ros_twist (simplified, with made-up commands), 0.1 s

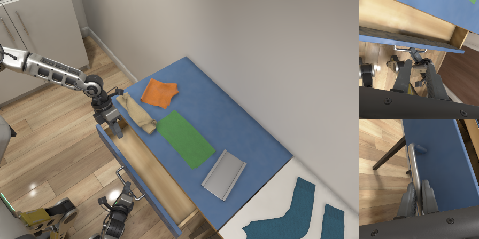R 402 -69 698, 72 53 -45, 57 -7 82, 12. L 475 43 942, -4 -50 -87, -5 -87 50, 26. Base. Camera 246 -361 1789, 45 28 -85, 67 -73 11

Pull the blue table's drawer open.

right_twist: {linear: {x: -0.023, y: 0.004, z: 0.000}, angular: {x: 0.02, y: 0.03, z: 0.02}}
right_gripper: {position: 0.006}
left_twist: {linear: {x: 0.000, y: 0.000, z: 0.000}, angular: {x: 0.00, y: 0.00, z: 0.00}}
left_gripper: {position: 0.026}
cmd_vel: {linear: {x: 0.000, y: 0.000}, angular: {z: 0.00}}
